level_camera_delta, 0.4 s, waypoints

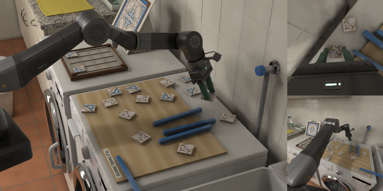R 245 874 1388, 37 91 -18, -44 0 -90, 48. Base. Camera 928, -1 54 84, 100 1 0

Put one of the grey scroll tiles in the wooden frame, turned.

R424464542500487500490
